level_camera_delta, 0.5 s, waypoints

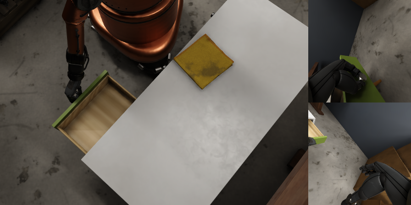R -533 970 686, 1 100 0, -66 1 -75, 81, tips 13 -10 103, 18 89 104, 3 90 105, -11 90 102. L -367 1291 394, 26 94 -23, 67 0 75, 7, tips 7 -33 102, 13 -54 105, 4 -50 104, -9 -36 47. Camera 1678, -3 96 27, 100 3 0

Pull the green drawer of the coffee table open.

R501500501500500500500 L459499538504498505493t510469481i504521491m500517491r501500500
